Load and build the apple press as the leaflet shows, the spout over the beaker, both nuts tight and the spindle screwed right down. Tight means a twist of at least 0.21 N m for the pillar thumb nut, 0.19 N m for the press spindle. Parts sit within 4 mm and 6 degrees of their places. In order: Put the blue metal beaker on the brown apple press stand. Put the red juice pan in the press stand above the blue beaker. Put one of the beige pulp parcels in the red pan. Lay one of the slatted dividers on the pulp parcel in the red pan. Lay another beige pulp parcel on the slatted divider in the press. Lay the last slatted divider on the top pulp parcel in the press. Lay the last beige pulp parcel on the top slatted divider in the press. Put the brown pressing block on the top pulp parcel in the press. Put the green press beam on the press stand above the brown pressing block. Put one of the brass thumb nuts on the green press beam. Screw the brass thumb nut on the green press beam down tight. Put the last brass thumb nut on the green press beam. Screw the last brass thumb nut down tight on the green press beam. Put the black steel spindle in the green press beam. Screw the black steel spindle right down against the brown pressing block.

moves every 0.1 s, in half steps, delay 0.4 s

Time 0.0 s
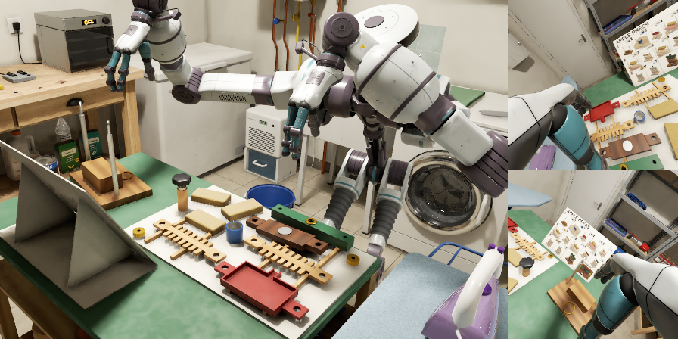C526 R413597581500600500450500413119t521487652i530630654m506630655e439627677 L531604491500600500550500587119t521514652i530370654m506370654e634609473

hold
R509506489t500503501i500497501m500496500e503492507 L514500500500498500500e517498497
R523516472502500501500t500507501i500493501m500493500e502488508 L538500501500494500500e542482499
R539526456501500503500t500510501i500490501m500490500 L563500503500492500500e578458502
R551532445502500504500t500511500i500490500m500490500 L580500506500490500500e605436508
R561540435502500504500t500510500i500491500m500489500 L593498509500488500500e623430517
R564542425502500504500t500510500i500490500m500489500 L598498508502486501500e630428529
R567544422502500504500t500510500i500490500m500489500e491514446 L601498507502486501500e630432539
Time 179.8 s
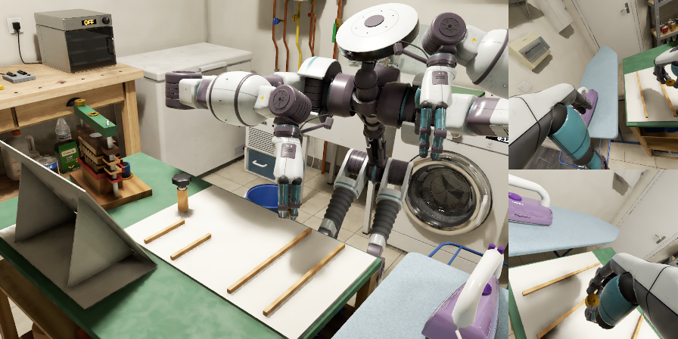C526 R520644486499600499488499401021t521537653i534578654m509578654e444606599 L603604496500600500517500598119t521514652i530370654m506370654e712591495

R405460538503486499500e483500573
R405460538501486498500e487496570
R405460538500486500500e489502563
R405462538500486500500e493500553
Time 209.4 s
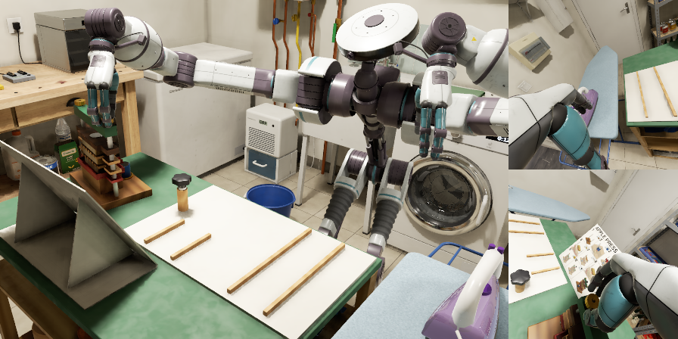C526 R404609535499600501503501400035t521531653i534586655m509586654e435606654 L603604497500600500517500598119t521514652i530370654m506370654e712591495

R501498503503576499500t501507498i499497499m500497499
R502498504500592500500t502510497i499495498m499497498
R503498502497594501500t502510497m499496498
R503500499497594501500t502510498i499494499m500495498e504494544
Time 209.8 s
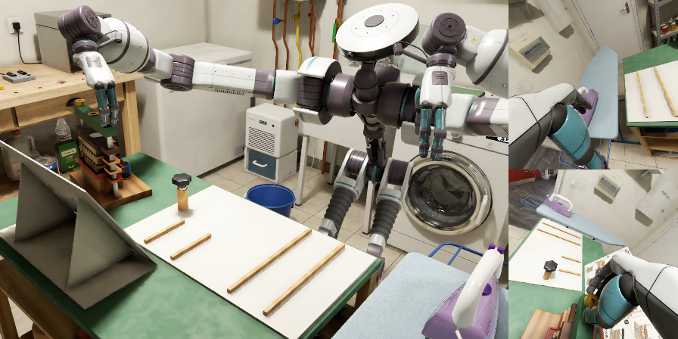C526 R403609535500600499546500411025t521534654i534580655m509579655e435606643 L603605496500600500517500598119t521514652i530370654m506370654e711591495

R503500499499594502500i499494499
R503498499499594502500t502510498
R502500497499596502500i499493498m499494498
R502500497501600503500
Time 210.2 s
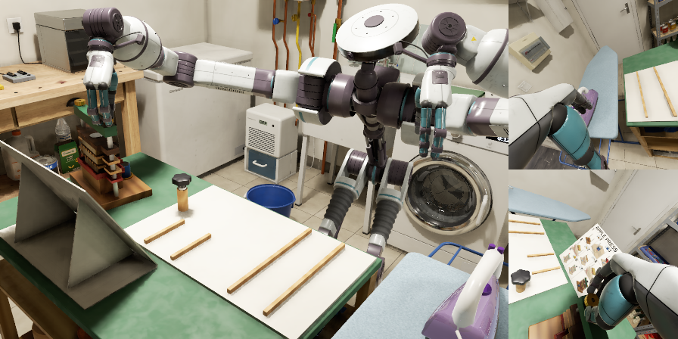C526 R404609535501600501477501403022t521537652i534580654m509578654e436606657 L603604497500600500517500598119t521514652i530370654m506370654e711591495

R502500497501604503500
R503500495502606501500i499494499m500496499e503470413
R501500496503576502500t501504499i500498499m500498499
Rt501500500i500501500m501500500
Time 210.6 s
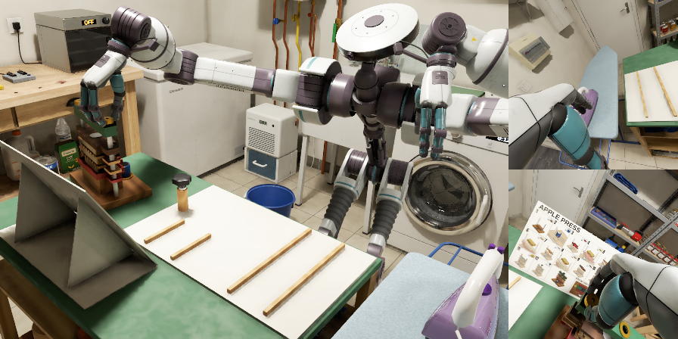C526 R404609535501600500419501442022t521537653i534579654m509578654e436603653 L603604497500600500517500598119t521514652i530370654m506370654e711591495

R500500500503472502500t501500500m500500499
R500500500502422501500t501500500i500501500m500501500
R499500502500400500500t500499500i500502500e498524575
R499500502498394499500t500498500i500503500m500502500
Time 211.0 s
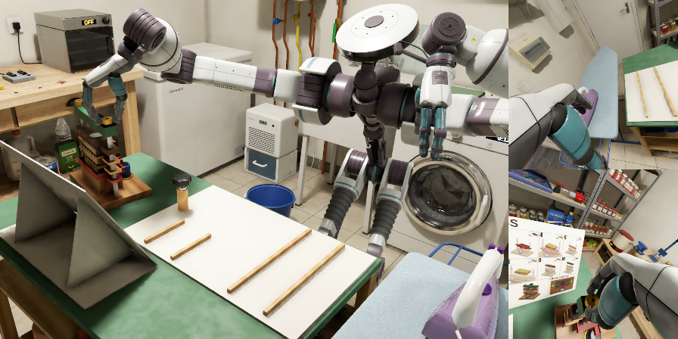C526 R404609535500600499400500500023t520536653i534579654m508578654e436599641 L603604496500600500517500598119t521514652i530370654m506370654e711591495

R499500502497398498500t500495500i500505500m500506500
R497502501497402498500m500507500e502516533 Le502500501
R496500499497404498500t500497500m500504500
R496498499498406496500i500501500
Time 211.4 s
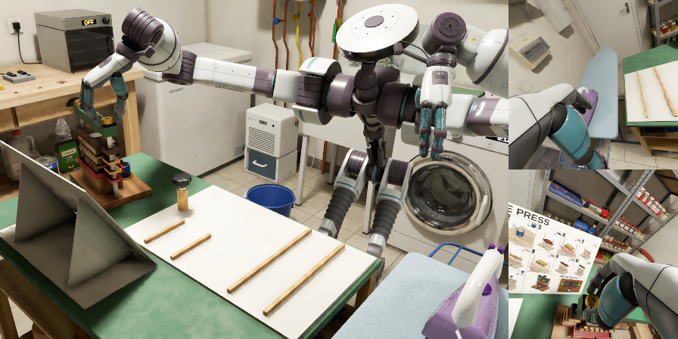C526 R404609535500600501411500455026t521534653i534581654m508580654e436603651 L603604497500600500517500598119t521514652i530370654m506370654e712591495

R497500501499406497500t500503500i500499500m501498500
R498502499499404497500t500505500i500495500m501495500e499498444
R499500497499404497500t500505500i500492500m500492500 Le499504497
R499498497499432497500t500504500i500496500m500495500
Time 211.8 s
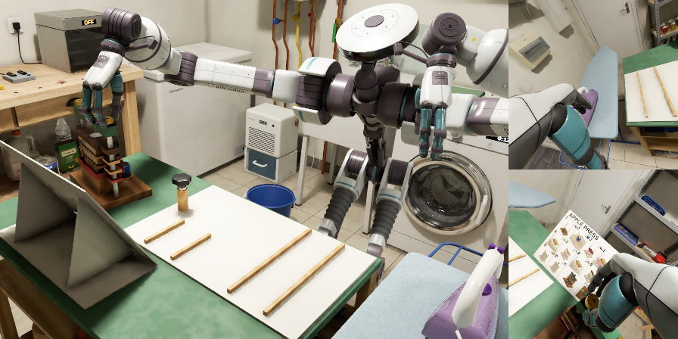C526 R404609535499600501465501406036t521530653i534585654m509587654e436606657 L603605497500600500517500598119t521514652i530370654m506370654e712591495

R499500497501468498500t500504500i500495500m500495500
Rt500503499i500499499m500500499
Rt501508498i499497499m500498499
Rt501512496i499495498m499497498
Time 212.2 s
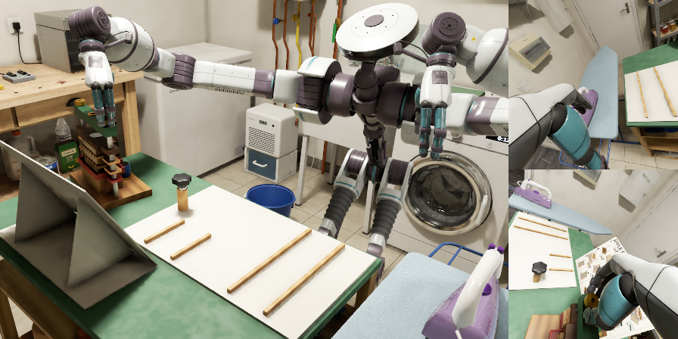C526 R403609535499600500534500406027t521534653i534581654m509582654e435606646 L603604497500600500517500598119t521514652i530370654m506370654e712591495

hold
Rt501511498i499493499m500495499
hold
R502498501500514500500m500497499
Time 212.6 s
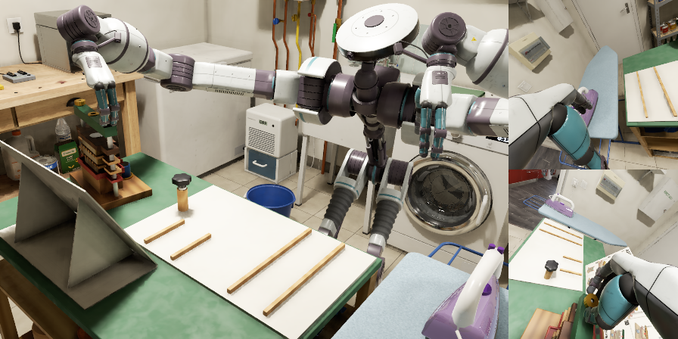C526 R403609535500600500547500412024t521535653i534580654m509579654e435606642 L603604497500600500517500598119t521514652i530370654m506370654e711591495

R502500501500552500500t501510497i499494498m500498499
R502500504500582500500t502509498i499496499m500499500e500502572
R502498504499592502500
R503498502499594502500t503510498i499494498m500498499
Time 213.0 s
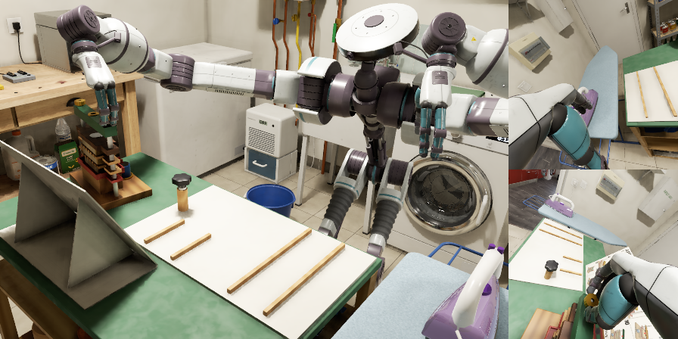C526 R403609535500600500546500411022t521535653i534579655m509577654e435606642 L603604497500600500517500598119t521514652i530370654m506370654e711591495

R504498501499594502500i499493498m500496499e504492537
R504498498499592502500t503511497m500496498
R504498498499594502500
R504498498499598502500
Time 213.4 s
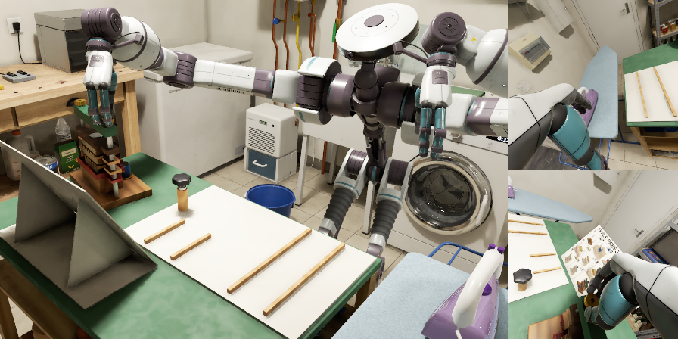C526 R403609535500600501489501401022t520536653i534580655m509578654e435606654 L603604497500600500517500598119t521514652i530370654m506370654e711591495

R504498498501600503500e500474450
R503498495502604501500
R503496495503602502500t503508498i499495498m500497499
R503498495503564502500t501503500i500498500m500499500
